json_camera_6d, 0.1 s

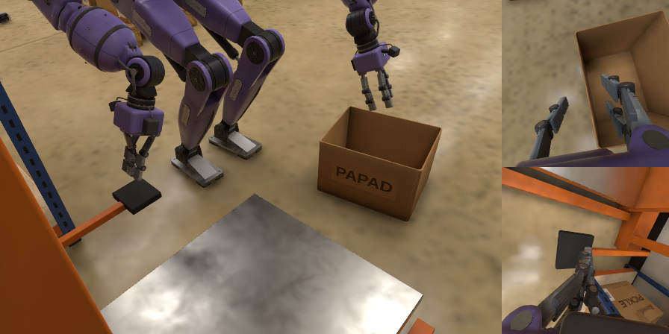R -298 7 960, -23 91 34, -65 11 -75, 0. L 425 -221 1221, 41 83 37, -55 55 -63, 70. Camera 873, -7 -78 -62
{"right": {"position": [-0.298, 0.007, 0.960], "rotation": [0.719, 0.396, -0.570, -0.654, 0.112, -0.748], "gripper": 0.000}, "left": {"position": [0.425, -0.221, 1.221], "rotation": [0.725, -0.058, -0.686, -0.551, 0.548, -0.629], "gripper": 0.070}}

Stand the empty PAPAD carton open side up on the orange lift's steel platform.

{"right": {"position": [-0.298, 0.007, 0.960], "rotation": [0.720, 0.396, -0.570, -0.654, 0.112, -0.748], "gripper": 0.000}, "left": {"position": [0.432, -0.198, 1.231], "rotation": [0.725, -0.058, -0.686, -0.551, 0.548, -0.629], "gripper": 0.070}}
